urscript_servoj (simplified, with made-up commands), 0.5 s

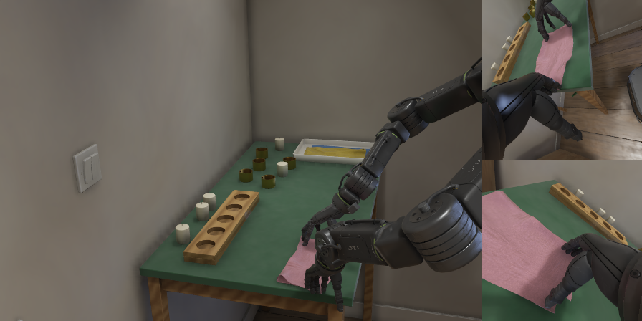R joints 55 30 -96 95 17 -58 93, 499 -52 14, -1 14 -99, 100 -1 -1, 81, tips 6 -14 101, 18 87 105, 4 87 105, -10 89 102, -24 51 92. L joints 52 56 -88 100 71 -37 -11, 435 200 22, -13 9 -99, -56 81 14, 81, tips 13 10 103, 18 -89 104, 3 -89 105, -10 -90 102, -23 -88 86. Torso joints 865. Base. Camera 272 1240 749, 31 -89 -35, -95 -31 -5
right: servoj([0.9585, 0.5224, -1.6774, 1.6525, 0.2986, -1.0145, 1.6268])
right: rq_move(0)
right: set_thumb([0.006, -0.014, 0.101])
right: set_index([0.018, 0.087, 0.105])
right: set_middle([0.004, 0.087, 0.105])
right: set_ring([-0.010, 0.089, 0.102])
right: set_little([-0.024, 0.051, 0.092])
left: servoj([0.9064, 0.9823, -1.5403, 1.7418, 1.2424, -0.6408, -0.1837])
left: rq_move(0)
left: set_thumb([0.013, 0.010, 0.103])
left: set_index([0.018, -0.089, 0.104])
left: set_middle([0.003, -0.089, 0.105])
left: set_ring([-0.010, -0.090, 0.102])
left: set_little([-0.023, -0.088, 0.086])
set_torso([0.865])
set_base([0.000, 0.000, 0.0000])

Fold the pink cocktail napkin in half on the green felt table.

right: servoj([0.9907, 0.5486, -1.6696, 1.7232, 0.3496, -1.0614, 1.5949])
right: set_thumb([0.006, -0.015, 0.101])
right: set_index([0.018, 0.088, 0.105])
right: set_middle([0.003, 0.087, 0.105])
right: set_ring([-0.011, 0.088, 0.102])
left: servoj([0.9092, 1.0295, -1.5100, 1.8466, 1.1340, -0.6727, -0.0009])
left: set_index([0.018, -0.089, 0.105])
left: set_middle([0.003, -0.090, 0.105])
set_base([0.000, 0.000, 0.0002])
